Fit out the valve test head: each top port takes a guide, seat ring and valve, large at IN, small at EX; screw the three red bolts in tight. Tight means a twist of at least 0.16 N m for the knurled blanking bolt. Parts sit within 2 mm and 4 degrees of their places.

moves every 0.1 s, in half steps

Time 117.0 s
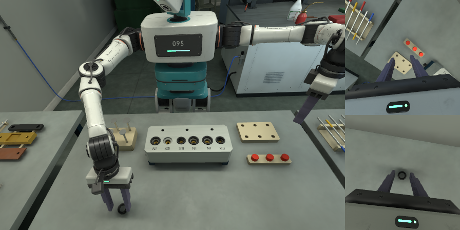C545 R438659294499595469400500504052e416580384 L602613351500600500430500428055e631567417

R499502499
R500512500
R501524499
R501528499
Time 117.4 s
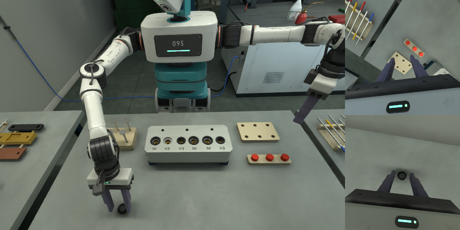C545 R438662294498595469400500504052e417581384 L602613351500600500430500428055e631567417

R500526500
R500516500
hold
hold
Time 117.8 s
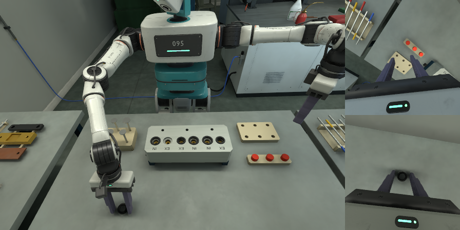C545 R438665293498595469400500504052e418583384 L602613351500600500430500428055e631567417

hold
R500500500500500500460
R500500500500500500460
R500500500500500500460
R500500500500500500460
